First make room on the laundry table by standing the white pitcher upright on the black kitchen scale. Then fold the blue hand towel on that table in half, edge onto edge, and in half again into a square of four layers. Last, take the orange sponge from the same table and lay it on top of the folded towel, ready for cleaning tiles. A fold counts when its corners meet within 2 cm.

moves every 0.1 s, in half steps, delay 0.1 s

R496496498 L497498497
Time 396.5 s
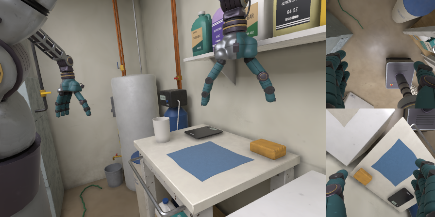C511 R572526426500600500406500533202t500381732i537616735m500616735r463616735e497395354 L342548553500600500594500467202t500620732i537383734m500383734r463383734e322403459

hold
L497498500
R499496498e508498506 Le503502510
Re509494508 Le503498513
R497496500e511490509 Le504494515
R496498498e511490509 L497500497e506494513
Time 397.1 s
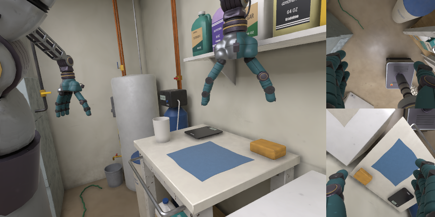C511 R573526426500600500406500533202t500381732i537616735m500616735r463616735e498393355 L342548553500600499594500467202t500620732i537383734m500383734r463383734e322401460

Re511486509 Le507490515
Re512484511 Le506488516
Re515480511 Le505486519
R496498498e515480511 Le505486519
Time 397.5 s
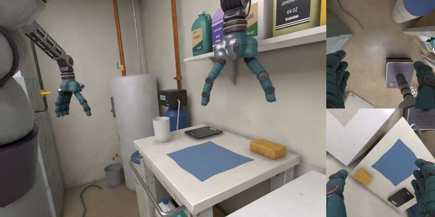C511 R573526426500600500406500533202t500381732i537616735m500616735r463616735e499390356 L342548553500600499594500467202t500620732i537383734m500383734r463383734e323399462

Re515478511 Le507484520
Re516478513 Le507484520
Re516476513 Le507482520
Re516478513 Le507484520
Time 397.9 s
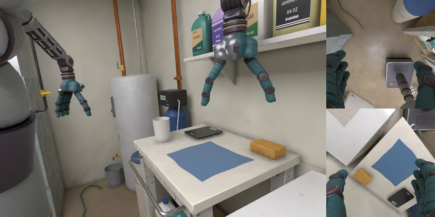C511 R573526426500600500406500533202t500381732i537616735m500616735r463616735e502384358 L342548553500600499594500467202t500620732i537383734m500383734r463383734e324393466

Re516478513 Le507484520
Re516478513 L497498497e507484520
Re516478513 Le507484520
Re516478513 Le507486520
